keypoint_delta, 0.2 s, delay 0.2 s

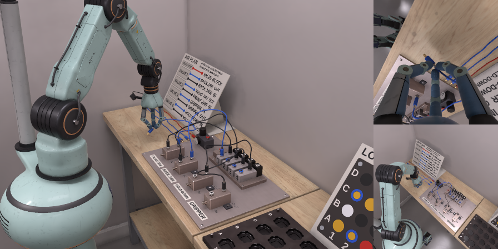R -151 679 1393, 1 100 0, 81 -1 59, 8, tips 0 -16 147, 9 5 147, -9 5 147. Camera 755, -1 44 90, 100 2 0

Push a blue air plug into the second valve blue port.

R503463494498499499490501495t500500500i499500500m503499499
